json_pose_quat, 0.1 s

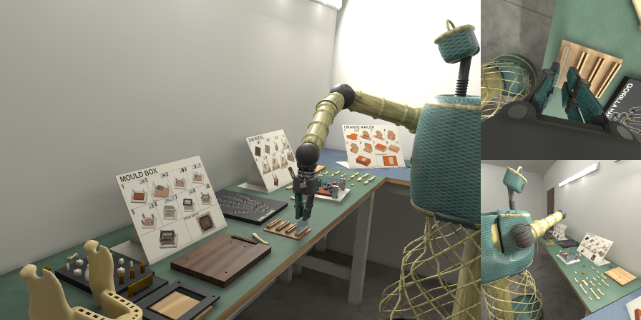R 559 441 945, -1 0 -100, 98 -17 -1, 16. Base. Camera 244 1921 1487, 36 -91 -22, -93 -37 4
{"arm": {"position": [0.559, 0.441, 0.945], "rotation": [0.004, -0.766, -0.643, 0.003], "gripper": 0.016}, "base": [0.000, 0.000, 0.000]}

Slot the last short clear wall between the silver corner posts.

{"arm": {"position": [0.559, 0.441, 0.932], "rotation": [0.004, -0.766, -0.643, 0.002]}}
